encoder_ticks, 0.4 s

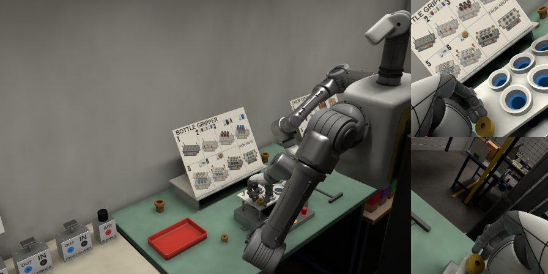R joints 71 43 -95 116 107 -75 -105, 398 -134 147, 0 0 -100, -100 -8 0, 33, tips 15 26 134, 26 75 136, 7 75 135, -11 43 71. L joints 5 33 -59 135 -12 -92 63, 399 128 150, 0 -1 -100, -100 3 0, 32, tips 15 -27 134, 26 -75 136, 7 -75 135, -11 -44 71. Torso joints 914. Base. Camera -432 1122 1016, 69 -59 -42, -66 -75 -1
2855,2534,968,3362,3261,1199,850,33,15,26,134,26,75,136,7,75,135,-11,43,71,2111,2419,1377,3588,1909,1002,2765,32,15,-27,134,26,-75,136,7,-75,135,-11,-44,71,914,0,0,2048

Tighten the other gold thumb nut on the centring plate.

2855,2533,968,3362,3261,1198,851,33,14,27,134,26,75,136,7,75,135,-11,43,70,2114,2415,1375,3586,1908,998,2764,33,14,-27,134,26,-75,136,7,-74,135,-11,-44,71,914,0,0,2048
